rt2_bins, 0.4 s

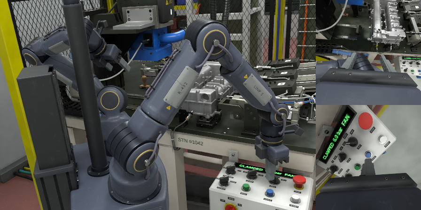R 482 -200 857, 0 0 -100, 0 -100 0, 0. L 97 194 1181, 51 48 -71, 69 -72 0, 72. Camera -37 -945 1451, 22 91 -35, 96 -26 -9

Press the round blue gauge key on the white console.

0 129 126 94 128 128 128 255 128 128 128 128 128 128 88
